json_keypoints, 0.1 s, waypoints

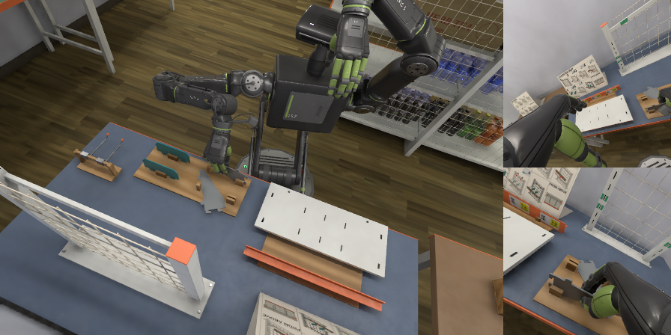R 361 -286 865, 6 20 -98, 95 -31 0, 0, tips 15 39 124, 23 52 126, 6 52 125, -9 40 58, -21 41 53. L 292 -39 1234, 0 0 -100, -100 0 0, 96, tips 15 12 123, 21 -106 124, 4 -106 125, -13 -107 122, -28 -104 102. Base. Camera 861 -255 1632, -56 6 -83, -5 99 11
{"right": {"points": [353.7, -309.9, 982.6, 351.4, -282.7, 865.4, 370.4, -288.8, 865.3], "thumb": [15.3, 39.4, 123.5], "index": [23.2, 52.4, 125.6], "middle": [6.3, 51.9, 125.1], "ring": [-9.3, 39.8, 57.9], "little": [-21.4, 40.7, 52.5]}, "left": {"points": [292.4, -39.0, 1353.5, 234.5, -38.9, 1233.5, 350.5, -38.7, 1233.6], "thumb": [15.0, 12.0, 123.1], "index": [21.1, -105.6, 124.2], "middle": [4.0, -106.2, 125.3], "ring": [-12.6, -106.9, 121.5], "little": [-28.2, -104.4, 102.2]}, "base": [0.0, 0.0, 0.000]}

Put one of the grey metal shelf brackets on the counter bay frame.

{"right": {"points": [353.6, -310.3, 992.4, 351.2, -283.1, 875.1, 370.3, -289.2, 875.0], "thumb": [17.4, 58.1, 116.0], "index": [20.9, 42.0, 121.4], "middle": [5.4, 42.6, 120.3], "ring": [-10.0, 41.5, 56.2], "little": [-21.4, 41.5, 50.7]}, "left": {"points": [291.7, -38.8, 1353.7, 233.9, -38.9, 1233.6, 349.9, -38.8, 1233.8]}}
